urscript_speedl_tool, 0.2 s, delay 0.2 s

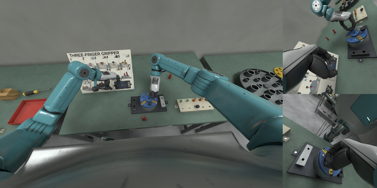R 88 546 341, 1 100 0, -22 1 -98, 13, tips 14 32 125, 24 61 125, 6 60 125. L -172 480 357, 0 100 0, -71 0 -70, 30, tips 15 -24 124, 24 -70 125, 6 -69 125. Base. Camera 651, 0 85 53, 100 0 0

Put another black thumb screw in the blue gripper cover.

speedl(in_tool([0.000, 0.000, 0.000, -0.02, -0.02, 2.08]), a=5) # right
rq_move(255) # right
set_thumb([0.005, 0.001, -0.003]) # right
set_index([-0.001, 0.006, 0.001]) # right
set_middle([0.000, 0.000, 0.000]) # right
speedl(in_tool([0.000, 0.000, 0.000, 0.00, 0.00, 0.00]), a=5) # left
rq_move(175) # left
set_thumb([0.000, 0.000, 0.000]) # left
set_index([0.000, 0.000, 0.000]) # left
set_middle([0.000, 0.000, 0.000]) # left
set_base([0.000, 0.000, 0.00])
